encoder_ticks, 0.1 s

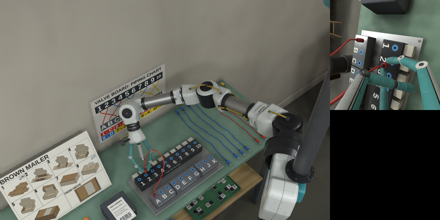R joints 77 32 -96 50 -60 88 -112, 578 -125 91, -37 42 -83, 47 -68 -55, 38, tips 0 53 154, 10 3 200, -11 3 200. Torso joints 403. Base. Camera 152 752 1565, 23 -63 -74, -95 -32 -2
2929,2410,960,2616,1365,3046,768,38,0,53,154,10,3,200,-11,3,200,403,0,0,2048

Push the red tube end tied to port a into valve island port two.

2927,2409,961,2613,1365,3047,765,23,0,53,155,1,2,197,-4,3,199,403,0,0,2048
